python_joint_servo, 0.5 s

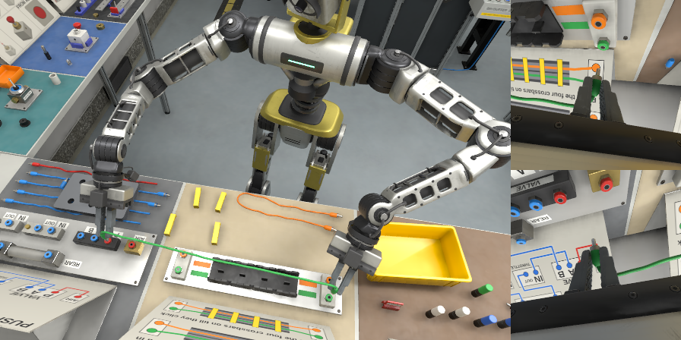R joints 58 45 -51 76 57 -54 11, 662 -304 144, 69 15 -71, -21 98 0, 12. L joints 92 61 -112 108 41 -42 66, 554 266 114, 70 -9 -71, 12 99 0, 12. Torso joints 471. Base. Camera 826 156 877, -54 -21 -81, -39 92 2
right.servo_j([1.013, 0.786, -0.886, 1.320, 1.000, -0.940, 0.186])
right.gripper.move(0.012)
left.servo_j([1.600, 1.057, -1.953, 1.880, 0.717, -0.736, 1.159])
left.gripper.move(0.012)
torso.move(0.471)
base.move(0.000, 0.000, 0.000)

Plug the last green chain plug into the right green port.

right.servo_j([1.008, 0.783, -0.886, 1.313, 0.999, -0.930, 0.181])
right.gripper.move(0.000)
left.servo_j([1.586, 1.055, -1.951, 1.874, 0.702, -0.730, 1.171])
left.gripper.move(0.000)
